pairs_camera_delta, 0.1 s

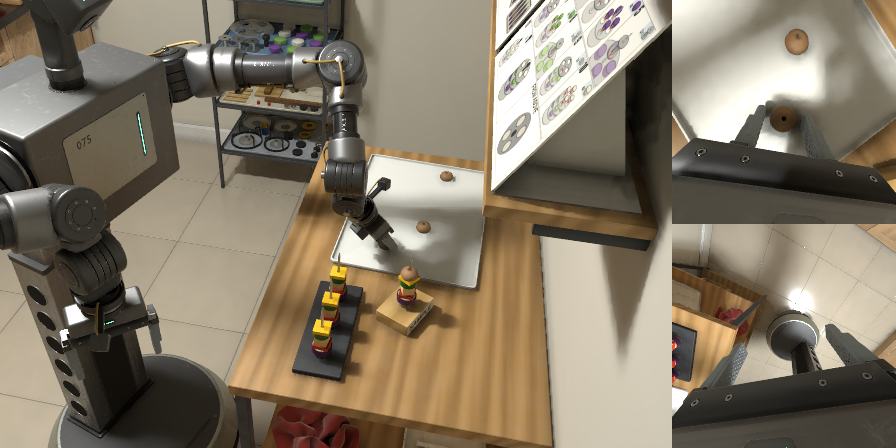R -346 212 1036, -3 77 63, -89 26 -36, 110. L 120 37 1582, 44 47 77, 53 55 -64, 50. Base. Camera 1053, 3 -77 -63

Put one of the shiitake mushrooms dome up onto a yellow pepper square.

R: position x=+0 y=+0 z=+0 | L: position x=+0 y=+3 z=+3 rotation rx=-0.1 ry=+0.1 rz=+0.0 | base forward=+0 left=+0 turn_left=+0.0
